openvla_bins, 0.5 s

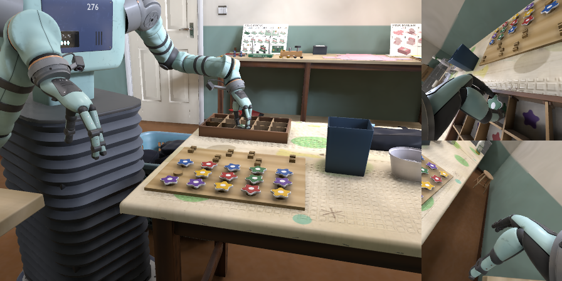R -218 6 578, 0 95 32, 77 21 -61, 81, tips 13 -10 103, 18 89 104, 3 89 105. L 106 -53 1137, 1 94 33, -58 -27 77, 20, tips 12 -17 105, 13 -62 105, 5 -38 53. Base. Camera 364, 0 -95 -32

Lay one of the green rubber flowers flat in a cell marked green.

128 128 128 128 128 128 255 128 128 128 128 128 128 128 128 128 128 128 128 128 128 128 80 128 131 128 128 126 128 128 128 128 128 128 128
